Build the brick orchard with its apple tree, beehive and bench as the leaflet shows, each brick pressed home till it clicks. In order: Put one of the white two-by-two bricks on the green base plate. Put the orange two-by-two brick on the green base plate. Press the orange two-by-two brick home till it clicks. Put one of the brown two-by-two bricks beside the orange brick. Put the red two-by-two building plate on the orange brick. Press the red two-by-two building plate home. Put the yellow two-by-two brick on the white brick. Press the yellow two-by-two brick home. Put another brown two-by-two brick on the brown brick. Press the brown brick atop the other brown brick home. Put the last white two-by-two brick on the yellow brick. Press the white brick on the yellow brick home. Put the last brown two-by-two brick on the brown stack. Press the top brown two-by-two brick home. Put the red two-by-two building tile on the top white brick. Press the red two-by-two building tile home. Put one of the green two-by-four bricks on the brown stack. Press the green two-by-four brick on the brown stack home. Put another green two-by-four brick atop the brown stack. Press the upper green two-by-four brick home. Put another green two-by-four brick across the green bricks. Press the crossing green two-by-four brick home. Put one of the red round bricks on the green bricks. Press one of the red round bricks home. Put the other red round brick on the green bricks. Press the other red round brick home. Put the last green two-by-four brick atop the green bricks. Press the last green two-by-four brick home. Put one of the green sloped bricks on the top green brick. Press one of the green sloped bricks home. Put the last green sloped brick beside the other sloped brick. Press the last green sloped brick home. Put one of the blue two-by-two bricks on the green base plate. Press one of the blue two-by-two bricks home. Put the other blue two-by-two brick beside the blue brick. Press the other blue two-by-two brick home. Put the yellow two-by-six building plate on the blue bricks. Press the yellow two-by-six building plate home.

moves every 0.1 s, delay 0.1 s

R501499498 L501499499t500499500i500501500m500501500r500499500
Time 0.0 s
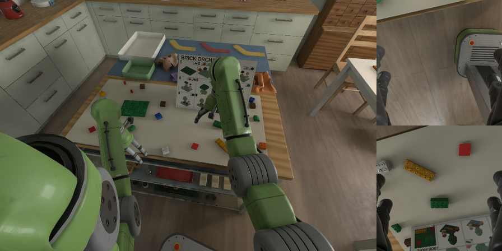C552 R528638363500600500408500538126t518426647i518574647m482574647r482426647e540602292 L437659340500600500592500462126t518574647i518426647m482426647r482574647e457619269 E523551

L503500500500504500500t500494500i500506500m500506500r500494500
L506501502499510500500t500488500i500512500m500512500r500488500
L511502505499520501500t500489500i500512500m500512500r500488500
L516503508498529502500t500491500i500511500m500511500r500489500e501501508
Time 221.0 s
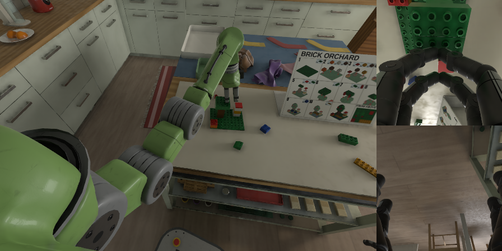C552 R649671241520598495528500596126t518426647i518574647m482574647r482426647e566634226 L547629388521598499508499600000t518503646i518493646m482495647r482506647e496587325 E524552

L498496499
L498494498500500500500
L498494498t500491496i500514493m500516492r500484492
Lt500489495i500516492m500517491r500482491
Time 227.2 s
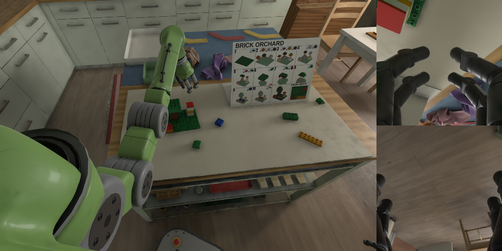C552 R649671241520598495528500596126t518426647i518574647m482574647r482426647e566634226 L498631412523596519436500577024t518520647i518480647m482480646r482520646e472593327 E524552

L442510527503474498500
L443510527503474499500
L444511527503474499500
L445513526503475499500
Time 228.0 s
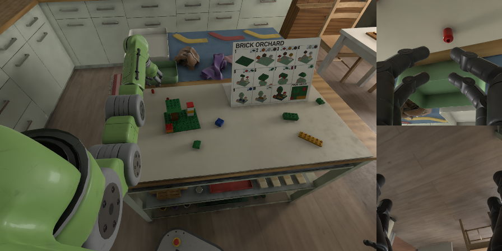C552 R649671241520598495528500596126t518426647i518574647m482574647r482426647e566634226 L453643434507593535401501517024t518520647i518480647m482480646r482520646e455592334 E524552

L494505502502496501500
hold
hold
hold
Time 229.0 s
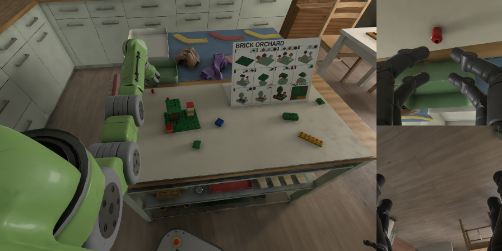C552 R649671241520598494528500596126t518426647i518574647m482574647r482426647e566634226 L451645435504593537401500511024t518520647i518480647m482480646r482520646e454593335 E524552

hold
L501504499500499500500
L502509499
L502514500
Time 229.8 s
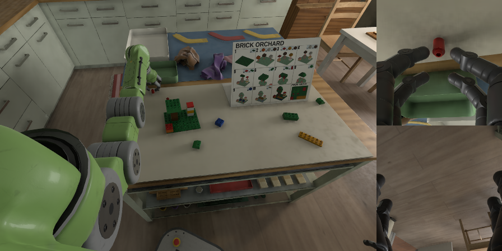C552 R649671241520598494528500596126t518426647i518574647m482574647r482426647e566634225 L452652435504593537401500510024t518520647i518480647m482480646r482520646e455595335 E524552

hold
L500499499
Lt500495500i500505500m500505500r500496500
hold
Lt500495500i500505500r500496500
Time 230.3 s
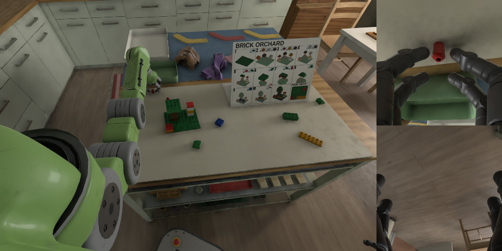C552 R649671241520598494528500596126t518426647i518574647m482574647r482426647e566634226 L452653435504593537401500510023t518519647i518481647m482480646r482520646e455596335 E524552

Lt500496500i500504500m500505500r500495500
Lt500498499i500503499m500502499r500498499
Lt500498499i500504498m500503499r500497499
Lt500496499i500506498m500503499r500497499
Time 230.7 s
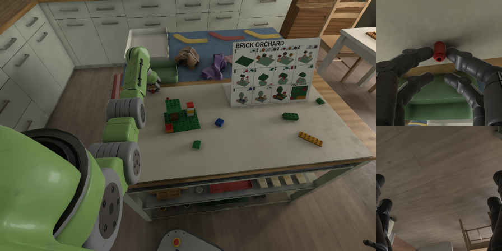C552 R649671241520598494528500596126t518426647i518574647m482574647r482426647e566634226 L452653435504593537401500510014t518515647i518485647m482486646r482514646e455596335 E524552

Li500505499
hold
hold
hold
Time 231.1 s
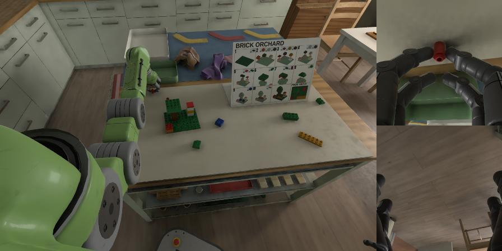C552 R649671241520598494528500596126t518426647i518574647m482574647r482426647e566634226 L452653435504593537401500510013t518514647i518486647m482489645r482512645e455596335 E524552

L500495499
L501489497
L503479491499501500500
L506472482499502501500e503506490
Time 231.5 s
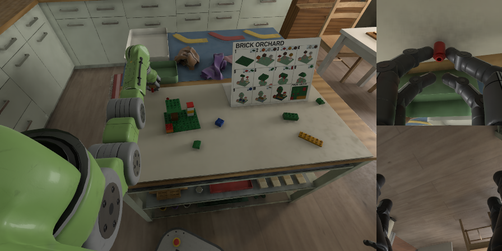C552 R649671241520598494528500596126t518426647i518574647m482574647r482426647e566634225 L452650435504593537401500511013t518514647i518486647m482489645r482511645e455595334 E524552

L511466468499504500500e505514481
L515465454498505500500
L518463448498506500500
L520463446498506500500
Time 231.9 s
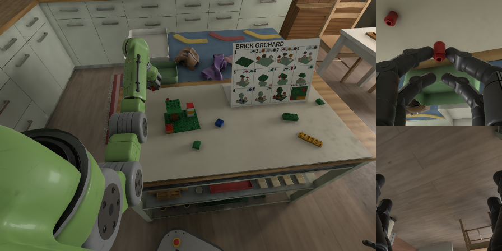C552 R649672241520598494528500596126t518426647i518574647m482574647r482426647e566634225 L457637420506593536401500516013t518514647i518486647m482489645r482511645e457601326 E524552

L525465448498507500500
L530469449499507500500
L533476448500507499500
L534485447500506499500
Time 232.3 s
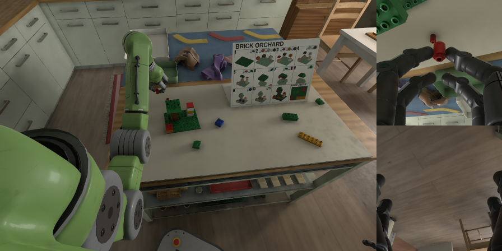C552 R649672241520598494528500596126t518426647i518574647m482574647r482426647e566634226 L470622396509592537404499526013t518514647i518486647m482489645r482511645e462605307 E524552

L529497453500505499500
L522505463500504499500
L513510477500503499500
L505511490
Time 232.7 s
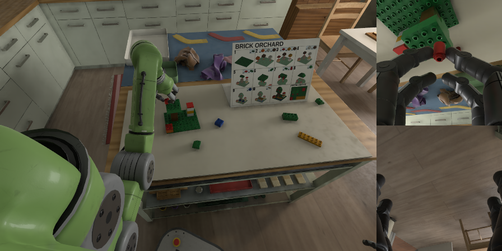C552 R649672241520598495528500596126t518426647i518574647m482574647r482426647e566634226 L480622381512591539405499531013t518514647i518486647m482489645r482511645e464609295 E524552

L501508497
hold
hold
L499499499499500500500
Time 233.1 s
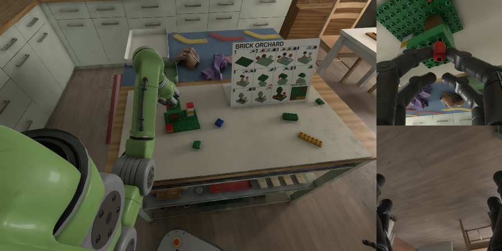C552 R649672241520598494528500596126t518426647i518574647m482574647r482426647e566634226 L480624380512592538405500532013t518514647i518486647m482489645r482511645e464610293 E524552

hold
L500499499
L500500499
L499504499501500499500
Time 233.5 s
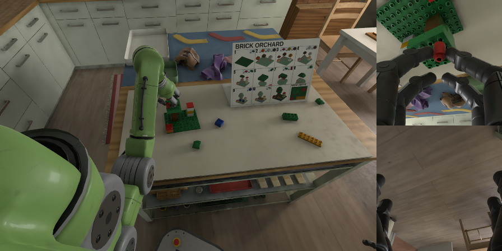C552 R649672241520598494528500596126t518426647i518574647m482574647r482426647e566634226 L480624380512592537405500532013t518514647i518486647m482489645r482511645e464610294 E524552

L497507499
L498506498501500499500
L499503499
L499501499
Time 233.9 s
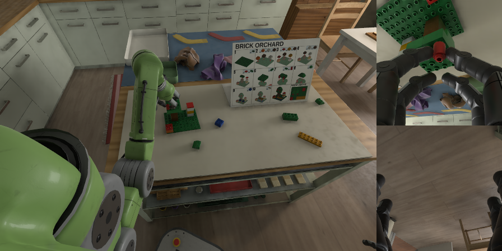C552 R649672241520598494528500596126t518426647i518574647m482574647r482426647e566634226 L480627380514591538405501532013t518514647i518486647m482489645r482511645e464612292 E524552

L499501499
L499502499
Lt500498499i500504499
Lt500499500i500501500
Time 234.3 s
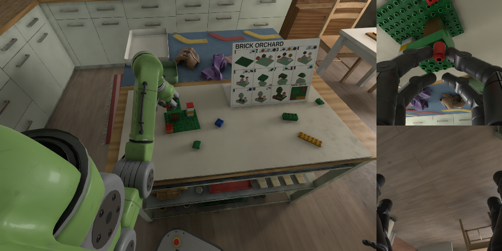C552 R649672241520598494528500596126t518426647i518574647m482574647r482426647e566634226 L480627380514591538405501532012t518514647i518486647m482489645r482511645e464612292 E524552

Lt500501500i500499500m500499500r500501500
Lt500502500i500499500m500498500r500502500
Lt500502500i500498500m500497500r500503500
Lt500503500i500497500m500497500r500503500
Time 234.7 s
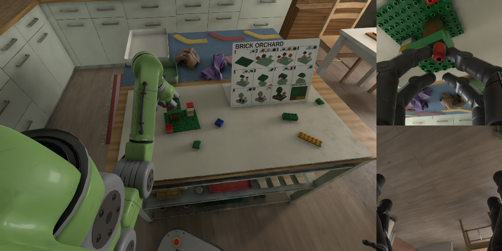C552 R649672241520598494528500596126t518426647i518574647m482574647r482426647e566634226 L480627380513591538405501532016t518516647i518484647m482487645r482513645e464612292 E524552

Lt500504500i500496500m500497500r500503500
Lm500496501r500503501
Li500499499m500496501r500503501
Lr500503501
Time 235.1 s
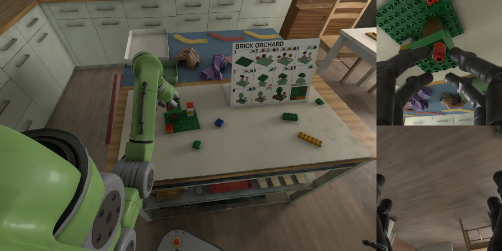C552 R649672241520598494528500596126t518426647i518574647m482574647r482426647e566634226 L480627380513591538405501532023t518519647i518481647m482484646r482516646e464612292 E524552

Lt500499500
L500499500
L500498499
L499495499m500499500
L499492499
L500489501499500501500
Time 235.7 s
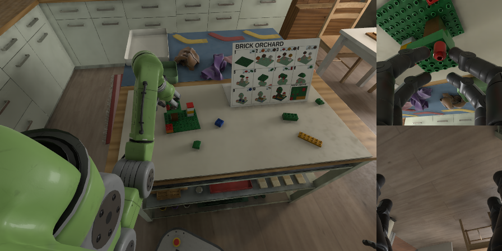C552 R649672241520598494528500596126t518426647i518574647m482574647r482426647e566634226 L480626380513591538405501532022t518519647i518481646m482482646r482518646e464611292 E524552

L500488501498500501500
L500492500498500501500r500501500
hold
hold
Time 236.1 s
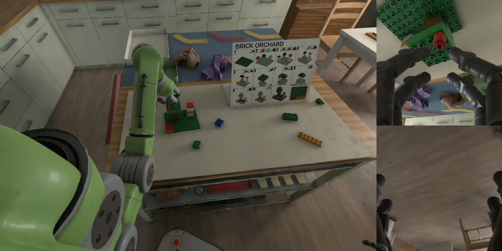C552 R649672241520598494528500596126t518426647i518574647m482574647r482426647e566634226 L480623380512593536405500532022t518519647i518481646m482481646r482519646e464608295 E524552

L499499499
hold
hold
L499500500
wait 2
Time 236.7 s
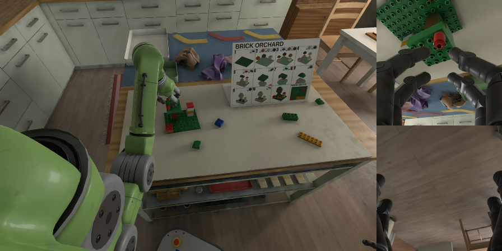C552 R649672241520598494528500596126t518426647i518574647m482574647r482426647e566634226 L480623381512593536405500532022t518519647i518481646m482481646r482519646e464608295 E524552

hold
L498500497t500496499i500504500m500504500r500496500
L498500496499501500500t500494498i500507498m500506498r500493498
Lt500497499i500501500m500501500r500499500
Lt500496501i500504501m500503501r500496501
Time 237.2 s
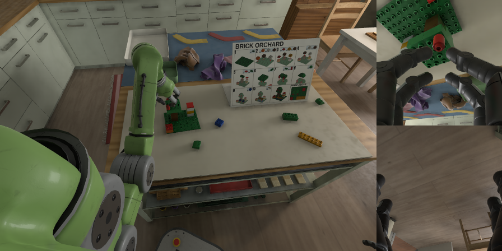C552 R649672241520598494528500596126t518426647i518574647m482574647r482426647e566634226 L480623380512593535405500533013t518514646i518486645m482485645r482515645e464608294 E524552

hold
Lt500496500i500504500m500504500r500496500
Lt500497499i500505499m500504499r500495499
Lt500489495i500515493m500515493r500485493
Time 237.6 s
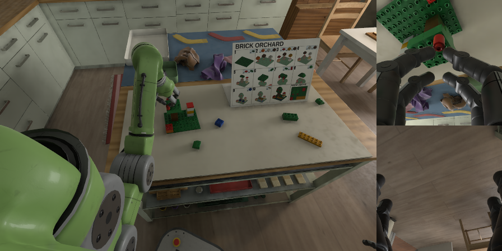C552 R649672241520598494528500596126t518426647i518574647m482574647r482426647e566634226 L480623380512593535405500533006t518510646i518489647m482488646r482512646e464608294 E524552

L499501499t500500501i500501500m500501500r500498500
L499503499t500498500i500503499m500503499r500497499
L500504499t500503501i500496502m500497502r500504502
L500503499
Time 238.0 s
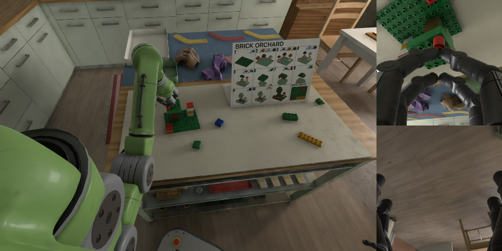C552 R649672241520598494528500596126t518426647i518574647m482574647r482426647e566634226 L480624380512593535405500533000t518508646i518493645m482492645r482507645e464608294 E524552

L499504499t500502501
L499504500i500497502m500499501
L499503502
L499502502i500498502
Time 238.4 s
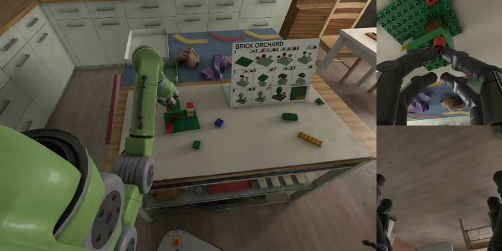C552 R649672241520598495528500596126t518426647i518574647m482574647r482426647e566634226 L480625380512593535406500533003t518510647i518491646m482490646r482510646e464609294 E524552

L499503501i500497502
hold
L499504500
hold
Li500496502
hold
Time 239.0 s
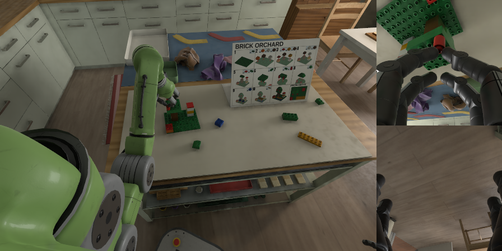C552 R649672242520598495528500596126t518426647i518574647m482574647r482426647e566634226 L480625381512593535406500533003t518510647i518491646m482490647r482510646e464609295 E524552

L499502500
L499500500i500495503
L499497500
L499495500
Li500500499
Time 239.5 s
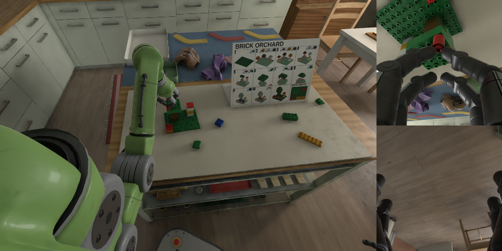C552 R649672241520598494528500596126t518426647i518574647m482574647r482426647e566634226 L480624380512593535406500533007t518510647i518487649m482490647r482510646e464608295 E524552

Li500503498
hold
hold
L500498499t500503500i500498500m500498500r500503501
Lt500508500i500492500m500492500r500508501
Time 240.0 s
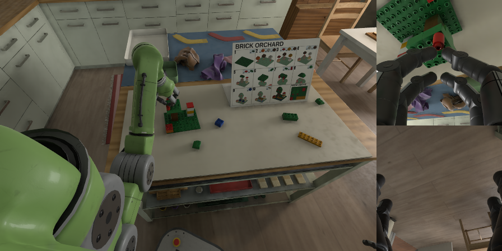C552 R649672241520598495528500596126t518426647i518574647m482574647r482426647e566634226 L480623380512593535405500533005t518510647i518489647m482490647r482510646e464608295 E524552

L499498500t500508500i500492500m500491500r500509500
hold
L499499499m500497500
hold
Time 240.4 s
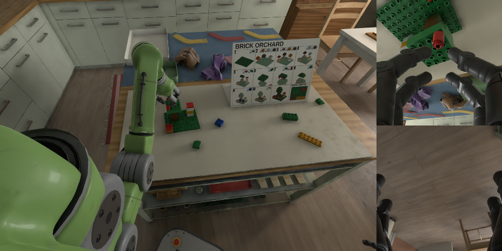C552 R649672241520598494528500596126t518426647i518574647m482574647r482426647e566634226 L480623380512593535405500533021t518518647i518482647m482481647r482518646e464607295 E524552

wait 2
L500500499t500499500i500501500m500501500r500499500
L501500499501499500500t500494498i500508497m500507498r500493498
Lt500497500i500503500m500502500r500498500
Lt500495500i500504500m500504500r500496500
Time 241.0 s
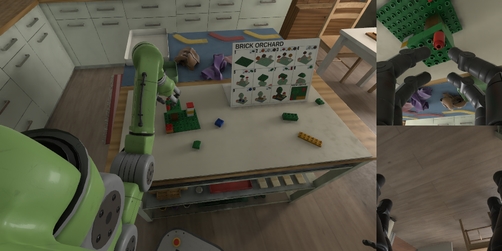C552 R649672241520598494528500596126t518426647i518574647m482574647r482426647e566634226 L480623380512593536405500532014t518515646i518485646m482484646r482516646e464608295 E524552

Lt500497501i500502501m500503501r500497501
Lt500496500i500504500m500504500
Lm500504500r500496500
Lt500493497i500509496m500509496r500491496
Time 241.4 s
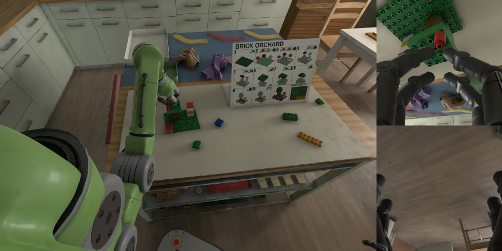C552 R649672241520598494528500596126t518426647i518574647m482574647r482426647e566634226 L480623380512593536405500532008t518512647i518488646m482487647r482513646e464608295 E524552

Lt500486494i500519491m500519491r500481491
L499500499t500499500i500501500m500501500r500499500
L499502499t500497499i500505499m500505499r500495499
L499503499t500504502i500496503m500496503r500504503
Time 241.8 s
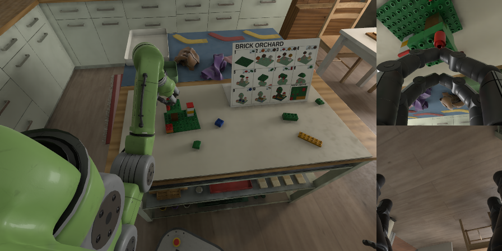C552 R649672241520598494528500596126t518426647i518574647m482574647r482426647e566634226 L480623380512593536405500532000t518507645i518493645m482493645r482507645e464608294 E524552

L499503499t500503501i500497502r500503502
L499504499
L499505500
L499505500i500499500m500499500
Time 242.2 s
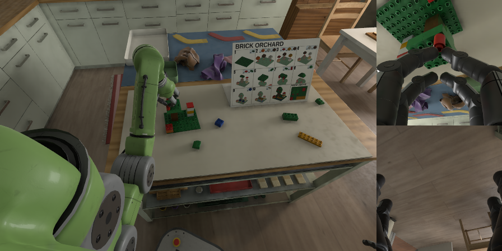C552 R649672241520598494528500596126t518426647i518574647m482574647r482426647e566634226 L480624380512593536405500532003t518510647i518491646m482491647r482510647e464609294 E524552

L499506500
Li500497501
hold
Li500496502
L499502500i500496503
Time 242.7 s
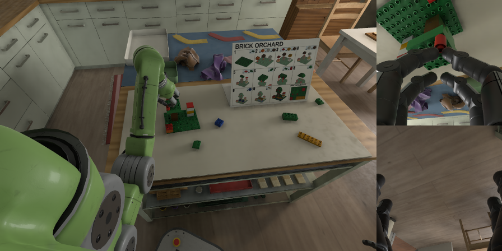C552 R649672242520598495528500596126t518426647i518574647m482574647r482426647e566634226 L480625381512593536405500532003t518510646i518492645m482490647r482510647e464609295 E524552

L499499500i500496503
L499496500i500496503
L500495500i500496503
L500495499i500499500
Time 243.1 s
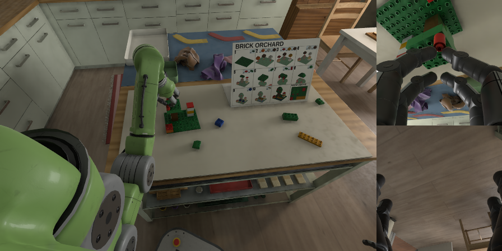C552 R649672241520598494528500596126t518426647i518574647m482574647r482426647e566634226 L480624381512593536405500532006t518510646i518488648m482490647r482510647e464608294 E524552

L499497498i500502499
hold
hold
L499495501500501500500
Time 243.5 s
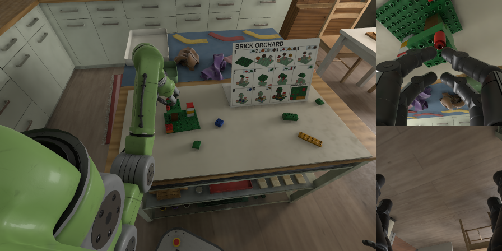C552 R649672241520598495528500596126t518426647i518574647m482574647r482426647e566634226 L480623380512593536405500532005t518510646i518489647m482490647r482510647e464608295 E524552

L499490504t500503500i500498499m500497500r500503500
L496488515499504501500t500508500i500492499m500492500r500509500
L494491528497507501500t500509500i500491500m500490500r500510500
L493502544496510502500t500507500m500493500
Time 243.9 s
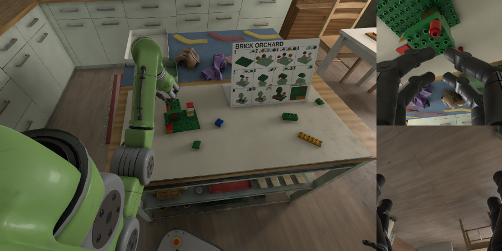C552 R649672241520598495528500596126t518426647i518574647m482574647r482426647e566634226 L479619387513594533407500537017t518517646i518484646m482484647r482516647e464603302 E524552

L493515555496512502500i500496500m500496500
L495530556495512503500
L496539550496511503500
L496544539497509503500
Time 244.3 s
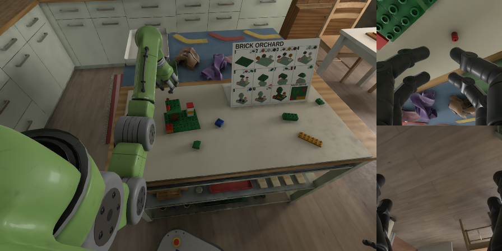C552 R649672241520598494528500596126t518426647i518574647m482574647r482426647e566634226 L477628406514596523414501551024t518520646i518480646m482480647r482520647e464598318 E524552

L495543529498507503500
L495534517499504503500e501504516
L497522508500502502500e501506508
L499511503e501506503
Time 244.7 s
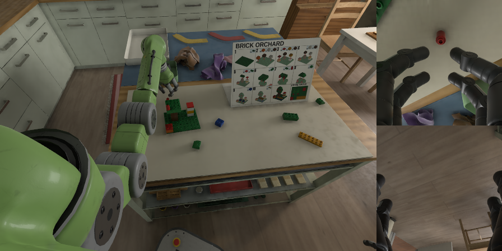C552 R649671241520598495528500596126t518426647i518574647m482574647r482426647e566634225 L475643417512598516419500559024t518520646i518480646m482480647r482520647e464595330 E524552

hold
hold
hold
hold
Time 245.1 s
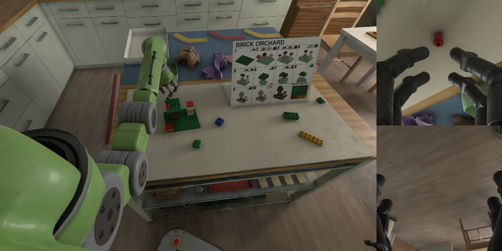C552 R649670241520598494528500596126t518426647i518574647m482574647r482426647e566634226 L475644418512598517419500559024t518520646i518480646m482480647r482520647e464596331 E524552

L500505499
L500510499500501500500
L500515499
L500516499
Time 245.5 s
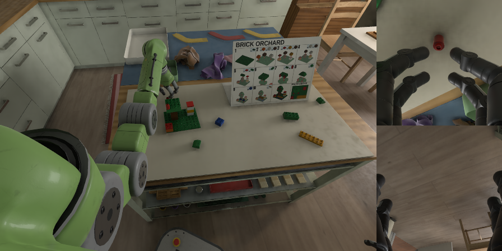C552 R649670241520598494528500596126t518426647i518574647m482574647r482426647e566634226 L475648418512598517420500559024t518520646i518480646m482480647r482520647e464598331 E524552

L500514498
L500508499500500500500
L500503499
hold
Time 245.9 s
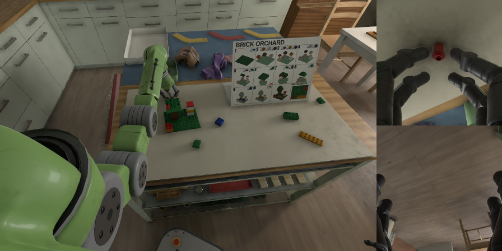C552 R649670241520598494528500596126t518426647i518574647m482574647r482426647e566634226 L476653418512598517420500559024t518520646i518480646m482480647r482520647e464599331 E524552

hold
Lt500495500i500504500m500505500r500495500
hold
Lt500495500i500504500m500505500r500495500
Lt500496500i500505500m500504500r500495500
